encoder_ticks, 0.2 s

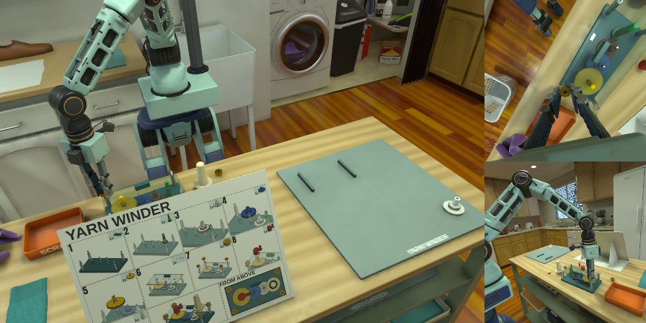R joints 5 40 -43 104 35 50 155, 419 -294 87, 0 0 -100, 64 76 0, 23. Torso joints 380. Base. Camera 1272 -154 740, -75 25 -61, 36 93 -6
2105,2506,1563,3233,2449,2612,3816,23,380,0,0,2048

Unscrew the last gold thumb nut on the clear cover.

2154,2480,1632,3235,2388,2589,3554,14,380,0,0,2048
